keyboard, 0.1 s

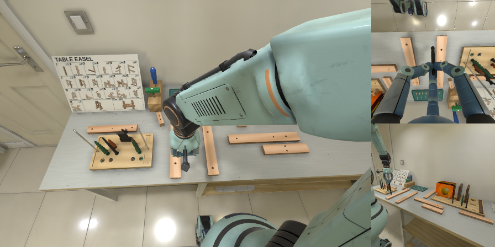R -3 523 222, -1 100 1, -88 -1 48, 1, tips 0 -8 146, 8 4 146, -8 4 146. Base. Camera 742, 0 84 55, 100 0 0

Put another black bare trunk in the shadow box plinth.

> a22 f1 s4 z5
